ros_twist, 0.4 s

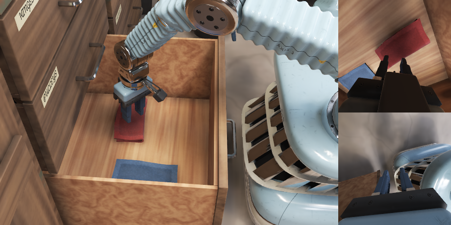R 292 -233 350, -26 1 -97, -97 1 26, 30. L 585 -19 216, 9 -5 -100, -67 -74 -2, 35. Camera 412 734 993, 7 -70 -71, -100 -9 -1

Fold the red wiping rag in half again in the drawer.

right_twist: {linear: {x: 0.000, y: 0.000, z: 0.000}, angular: {x: 0.00, y: 0.00, z: 0.00}}
right_gripper: {position: 0.030}
left_twist: {linear: {x: -0.001, y: 0.066, z: -0.018}, angular: {x: -0.34, y: 0.19, z: 1.27}}
left_gripper: {position: 0.035}
